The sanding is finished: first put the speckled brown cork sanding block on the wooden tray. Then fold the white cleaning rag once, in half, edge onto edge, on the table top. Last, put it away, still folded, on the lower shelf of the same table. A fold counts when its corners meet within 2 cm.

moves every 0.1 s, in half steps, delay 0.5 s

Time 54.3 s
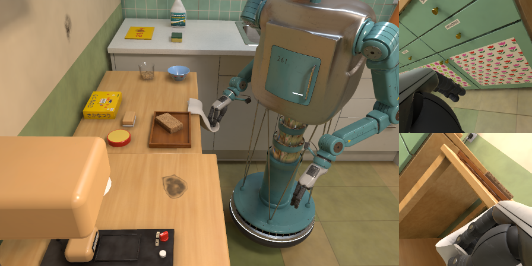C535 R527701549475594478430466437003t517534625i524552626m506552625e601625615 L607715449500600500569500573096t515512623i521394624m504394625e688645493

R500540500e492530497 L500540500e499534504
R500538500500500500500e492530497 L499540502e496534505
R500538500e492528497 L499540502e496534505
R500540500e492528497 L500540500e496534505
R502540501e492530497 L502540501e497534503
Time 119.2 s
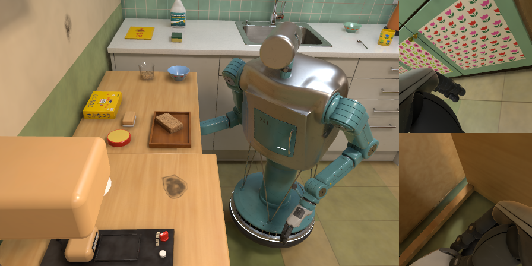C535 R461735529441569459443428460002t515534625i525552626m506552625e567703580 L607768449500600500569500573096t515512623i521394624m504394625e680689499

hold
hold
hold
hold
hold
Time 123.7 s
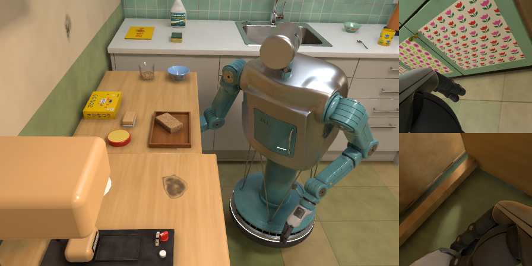C535 R423741523443571458443429458002t515534625i525552626m506552625e530706572 L607768449500600500569500573096t515512623i521394624m504394625e680689499

R546508491504500495500
R550510490
R553512489503500497500e530492530
R553512489504500495500e522488540
R553512489505500493500e517484540
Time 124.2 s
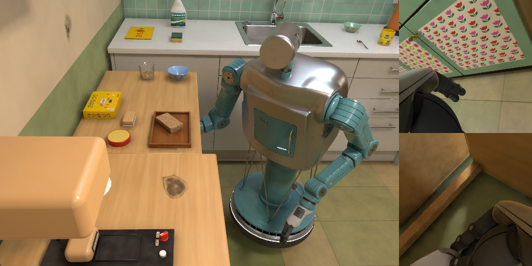C535 R432742522444573460441431457002t515534625i525552626m506552625e537707575 L607768449500600500569500573096t515512623i521394624m504394625e680689499

R551512489502500494500e511480540
R551514489504500495500e499478544
R551522489505502493500e493478542
R551524489505506493500e496482530
R550528490505508491500e503490516
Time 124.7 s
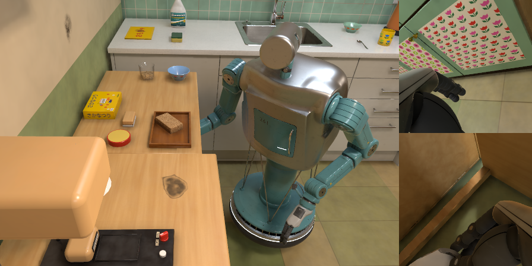C535 R444745519447576462439435456002t515534625i525552626m506552625e543705582 L607768449500600500569500573096t515512623i521394624m504394625e680689499

R548534490505512491500
R549540488505516491500
R547544487505520491500
R545546488505524491500
R542550490503528491500
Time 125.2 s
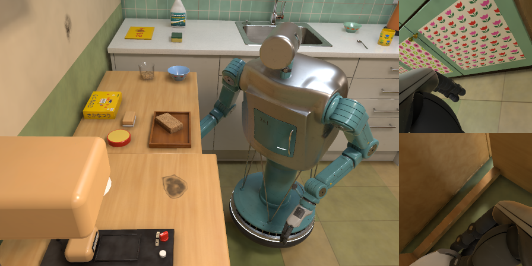C535 R459751516451581467433441456002t515534625i525552626m506551625e544700592 L607768449500600500569500573096t515512623i521394624m504394625e680689499

R540552489503530492500e528518453
R536554489503532492500e505516457
R536556489503532492500e494516457
R536558489503532492500e490518452
R535558491503532492500e487516448
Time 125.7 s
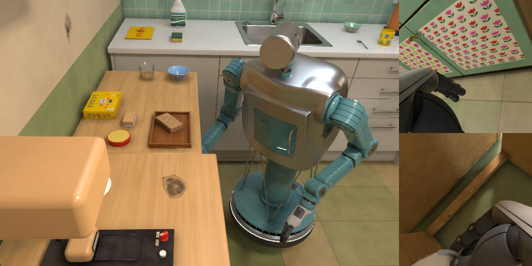C535 R472763514453586480420449468002t514534625i525551626m506551625e554704584 L607768449500600500569500573096t515512623i521394624m504394625e680689499

R533556491501532492500e484514445
R533554491501532492500e480512442
R533554491500532494500e482512436
R532552493500530494500
R533546491499526496500
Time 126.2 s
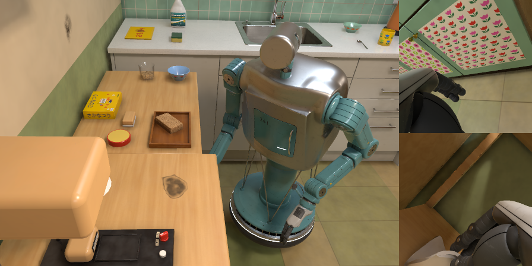C535 R481778512454589496411454492002t513534625i525551626m506551625e553708571 L607768449500600500569500573096t515512623i521394624m504394625e680689499

R533538491501524496500e497500431
R528530493501516498500e491498448
R521522495501508498500e493498466
R513512498e497498484
R507504498501502498500e500500494
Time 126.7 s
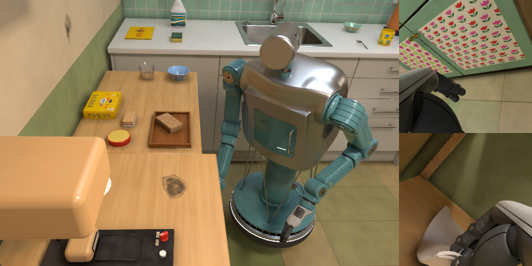C535 R490792510459591507410459517002t513534625i525551626m506551625e551711554 L607768449500600500569500573096t515512623i521394624m504394625e680689499

hold
hold
hold
R498486506499498502500
R494468511501496504500
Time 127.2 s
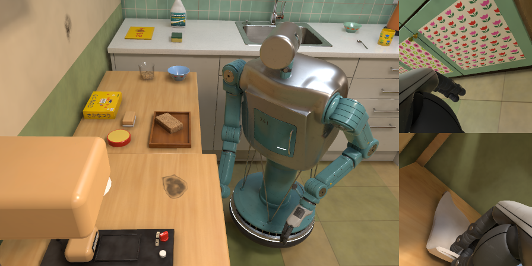C535 R495797509461591511412459524002t512533625i525551626m506551625e549711546 L607768449500600500569500573096t515512623i521394624m504394625e680689499

R494450517502494505500
R493438519502492507500
R494432521502492507500
R494430523502494507500e501492568
R497428526502494507500e497488569
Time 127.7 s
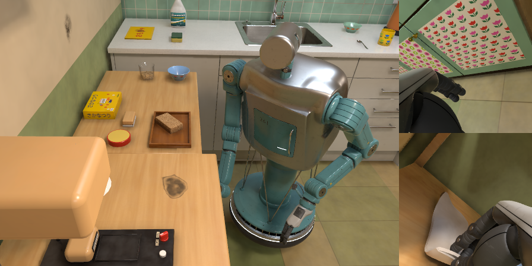C535 R494794510460591510412458523002t512534625i525551626m506551625e551711550 L607768449500600500569500573096t515512623i521394624m504394625e680689499

R501426528502494507500e504484567
R504424529502496507500e509482563
R506424530500496506500
R506424530500496506500
R506424532502496507500
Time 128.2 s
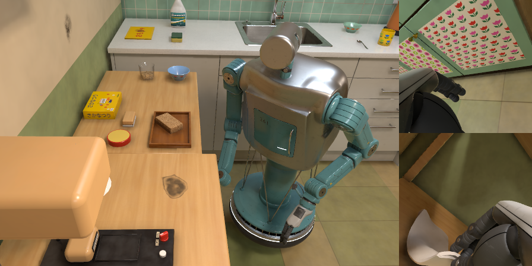C535 R493778515455589509413454517002t512534625i525551626m506551625e554710565 L607768449500600500569500573096t515512623i521394624m504394625e680689499

R504426529502496507500
R504426529502496507500
R504424529502496507500
R504428529500496506500e496472545
R504442525501498504500
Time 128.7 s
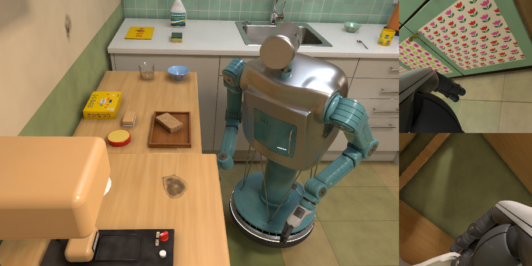C535 R494756523450586507415449513002t513534625i525551626m506551625e556704584 L607768449500600500569500573096t515512623i521394624m504394625e680689499

R502458518501498504500
R501476509
hold
hold
hold
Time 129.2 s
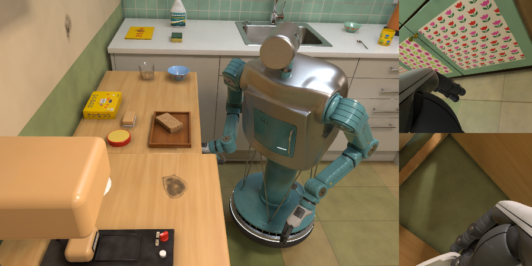C535 R495737531446584506417445509002t513534625i525551626m506552625e556697596 L607768449500600500569500573096t515512623i521394624m504394625e680689499

hold
R496500499500498500500
R489500494500494500500e503498503
R480498491499488502500e509496503
R472498488499482502500e515494505
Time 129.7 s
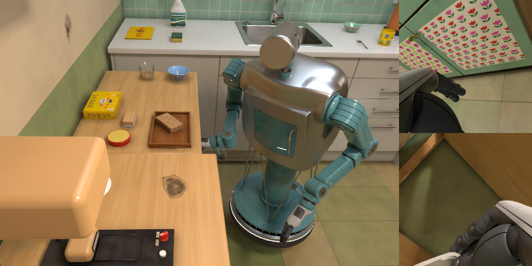C535 R496734532444583506418444509002t513534625i525551626m506552625e557695598 L607768449500600500569500573096t515512623i521394624m504394625e680689499

R467496486501478503500e516492508
R464496487501472503500e517488511
R465496490499468502500e520482516
R468496495499464502500e519478519
R475498499499462504500e517476523
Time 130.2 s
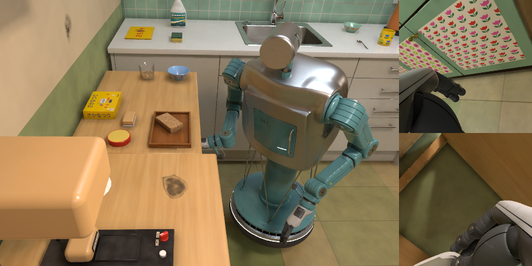C535 R492734530444583501417444502002t513534625i525551626m506552625e558695599 L607768449500600500569500573096t515512623i521394624m504394625e680689499

R481500506499462504500e516472527
R489502513499462504500e513470528
R498502518497464503500e513470524
R503506520497468501500e517474519
R505504517499476502500e523484506
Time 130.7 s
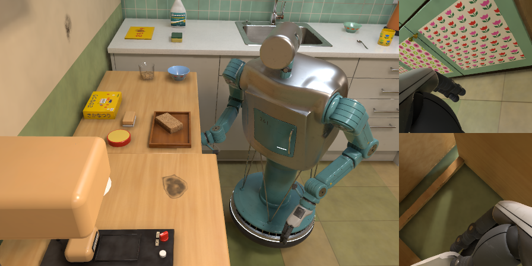C535 R483733527444581485422442479002t514534625i525551626m506552625e563690603 L607768449500600500569500573096t515512623i521394624m504394625e680689499

R506504513499484502500e528496493
R504504508500490500500e525502490
R502502505e515502493
Re505500498
hold
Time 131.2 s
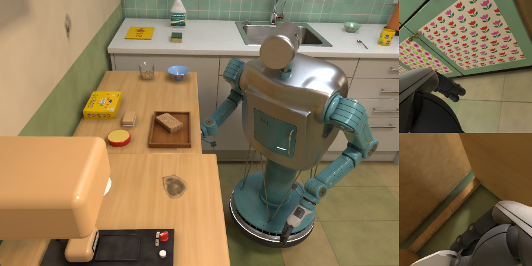C535 R482734530449580468432440457002t514534625i525551626m506551625e567684608 L607768449500600500569500573096t515512623i521394624m504394625e680689499

hold
hold
R485502501497500503500e505512487
R468504506495500507500e471508504
R449506507492498512500e416494533
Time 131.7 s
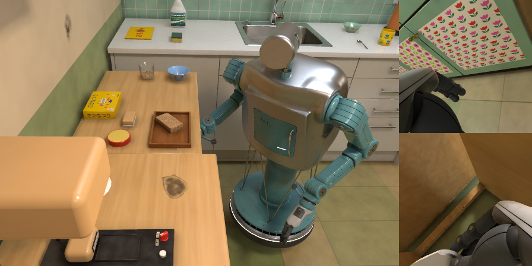C535 R483734532451580466434440454002t514534625i525551626m506551625e570684606 L607768449500600500569500573096t515512623i521394624m504394625e680689499

R433504508490496516500e383484543
R428502510488496515500
R428502510492496512500
R430504511495494507500
R433504514497494503500
